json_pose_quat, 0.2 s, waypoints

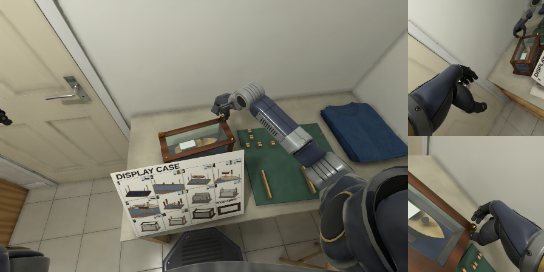R 580 -158 986, 0 -1 -100, 95 30 0, 25, tips 15 27 124, 24 66 125, 7 67 125, -10 40 66, -22 39 59. L 377 412 1259, 18 -11 -98, -85 49 -21, 66, tips 15 -6 125, 21 -87 125, 4 -87 125, -12 -88 122, -27 -89 109. Base. Head -9 56. Camera 103 -9 1577, 54 -8 -83, -15 -99 0
{"right": {"position": [0.580, -0.158, 0.986], "rotation": [0.003, 0.590, 0.807, -0.004], "gripper": 0.025, "thumb": [0.015, 0.027, 0.124], "index": [0.024, 0.066, 0.125], "middle": [0.007, 0.067, 0.125], "ring": [-0.010, 0.040, 0.066], "little": [-0.022, 0.039, 0.059]}, "left": {"position": [0.377, 0.412, 1.259], "rotation": [0.051, -0.497, 0.861, -0.092], "gripper": 0.066, "thumb": [0.015, -0.006, 0.125], "index": [0.021, -0.087, 0.125], "middle": [0.004, -0.087, 0.125], "ring": [-0.012, -0.088, 0.122], "little": [-0.027, -0.089, 0.109]}, "base": [0.000, 0.000, 0.000], "head": [-0.149, 0.986]}

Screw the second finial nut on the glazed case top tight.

{"right": {"position": [0.580, -0.161, 0.986], "rotation": [0.001, 0.421, 0.907, 0.000], "little": [-0.021, 0.039, 0.059]}, "left": {"rotation": [0.051, -0.497, 0.861, -0.091], "middle": [0.004, -0.088, 0.125], "little": [-0.027, -0.090, 0.109]}}
